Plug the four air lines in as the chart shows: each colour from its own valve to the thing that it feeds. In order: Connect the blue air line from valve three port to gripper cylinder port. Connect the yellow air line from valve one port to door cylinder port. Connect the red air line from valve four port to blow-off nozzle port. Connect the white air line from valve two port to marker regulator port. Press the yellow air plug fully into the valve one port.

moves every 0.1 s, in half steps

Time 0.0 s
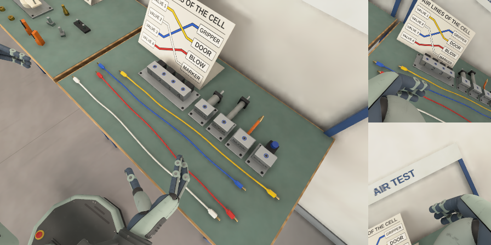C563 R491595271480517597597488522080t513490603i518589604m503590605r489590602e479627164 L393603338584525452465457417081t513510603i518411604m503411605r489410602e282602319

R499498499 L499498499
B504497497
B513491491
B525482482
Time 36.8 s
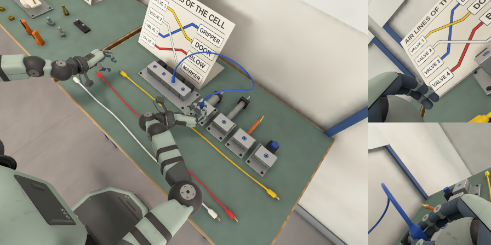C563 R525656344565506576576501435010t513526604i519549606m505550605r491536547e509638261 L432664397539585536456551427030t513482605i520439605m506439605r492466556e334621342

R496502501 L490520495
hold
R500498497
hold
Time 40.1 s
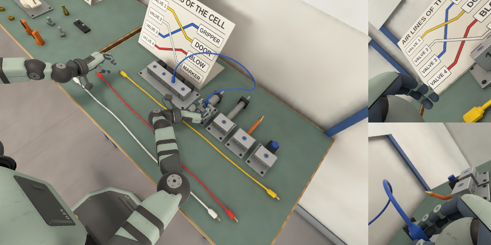C563 R532665353564507576577500436011t512526604i519549606m505550605r491536547e502639267 L432666396538585536454552428030t513482605i520439605m506439605r492466556e334622342

hold
hold
hold
hold
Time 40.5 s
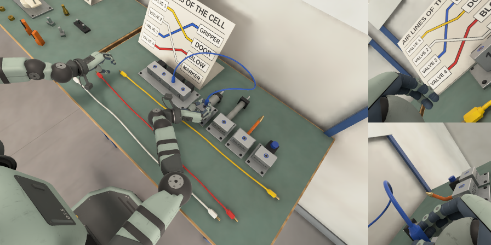C563 R532664352564507576577500436011t512526604i519549606m505550605r491536547e502639267 L431666396538585536454552428030t513482605i520439605m506439605r492466556e333622342

hold
hold
hold
hold
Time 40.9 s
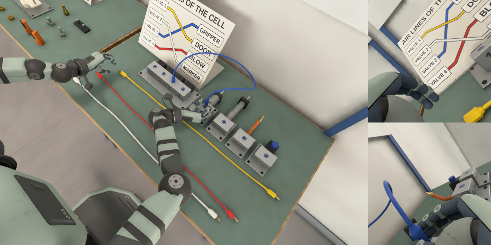C563 R532664352564507576577500436011t512526604i519549606m505550605r491536547e502638267 L431666396538585536454552428030t513482605i520439605m506439605r492466556e333622342

hold
hold
hold
hold
hold
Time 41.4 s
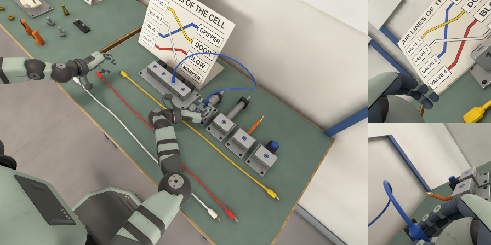C563 R532664352564507576577500436011t512526604i519549606m505550605r491536547e502639267 L432666396538585536454552428030t513482605i520439605m506439605r492466556e333622342

hold
hold
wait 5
R497498497
R497500497
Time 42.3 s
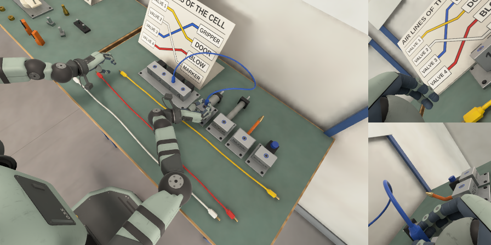C563 R532664352564507576576500436011t512526604i519549606m505550605r491536547e502639267 L432666396538585536454552428030t513482605i520439605m506439605r492466556e333622342

R497504497
R499506496
R500508497
hold
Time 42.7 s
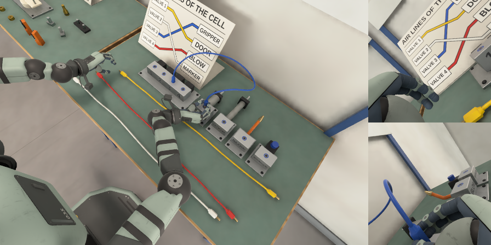C563 R531665353564507576577500436011t512526604i519549606m505550605r491536547e502639267 L431666396538585536454552428030t513482605i520439605m506439605r492466556e333622342

hold
hold
hold
R502500496
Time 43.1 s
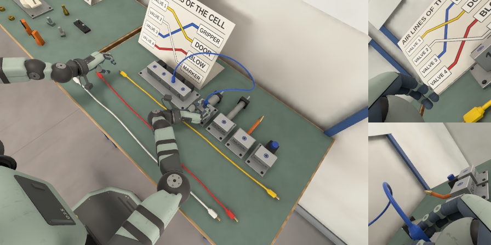C563 R531666353564507576577500436011t512526604i519549606m505550605r491536547e501639267 L431666396538585536454552428030t513482605i520439605m506439605r492466556e333622342

hold
hold
R502498496
hold
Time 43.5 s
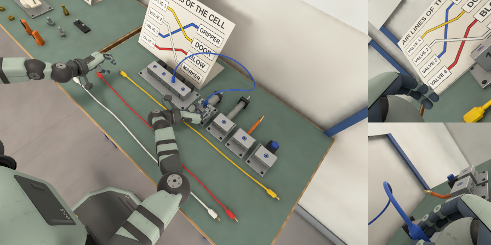C563 R532666352564507576577500436011t512526604i519549606m505550605r491536547e502639267 L431666396538585536454552428030t513482605i520439605m506439605r492466556e333622342

hold
hold
R500502497t499520493m500491497
R500506497
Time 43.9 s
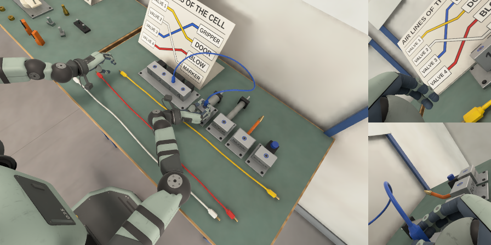C563 R532666352564507576576500436011t512526604i519549606m505549605r491536547e502639267 L431666396538585536454552428030t513482605i520439605m506439605r492466556e333622342

R499512499
R499516499
R499514499
hold
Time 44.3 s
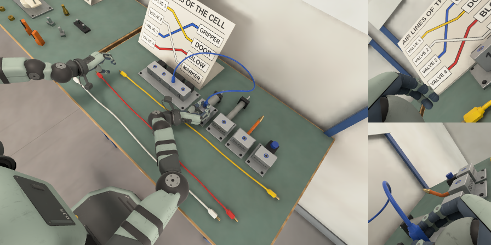C563 R532668352564507576576500435011t513526604i519549605m506549605r491536547e501640267 L431666396538585536454552428030t513482605i520439605m506439605r492466556e334622342

Rm499491495
hold
Rt500524490i498488495m499489494
R499508499t502534483i497482492m498484492
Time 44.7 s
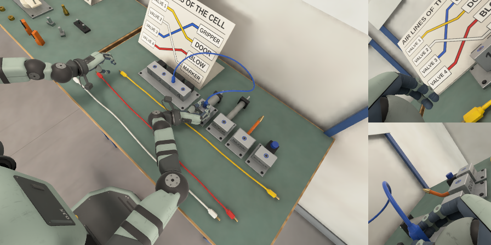C563 R532668352564507576576500435010t513526604i519549605m506549605r491536547e500640267 L431666396538585536454552428030t513482605i520439605m506439605r492466556e334622342

R499512499t502535481i497482491m498483491
R497512497t502537480i496482491m497482490
R497512497t502537480i495484492
R497516500
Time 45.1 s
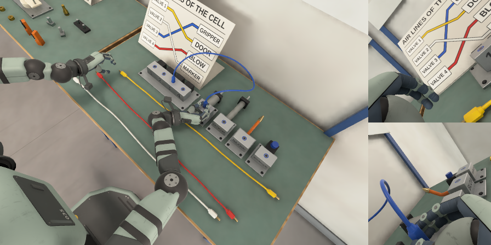C563 R531668353565506576576500435009t513526604i523547605m504548604r491536547e500641268 L431666396538585536454552428030t513482605i520439605m506439605r492466556e334622342

R497518500497500500500i493486494m500483492
R494518500
R494518500i494483492m501483491
R496522501t503535480i498479490m501482489
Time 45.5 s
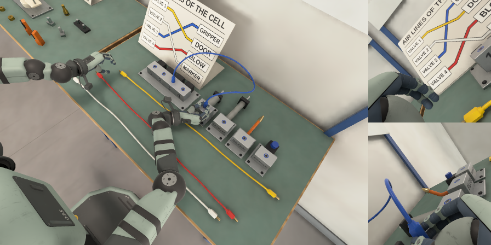C563 R531669353565506576576499435008t515528604i516550606m503549606r491536547e499641269 L431665396539585537454552428030t513482605i520439605m506439605r492466556e334622342

R494524500
hold
hold
hold
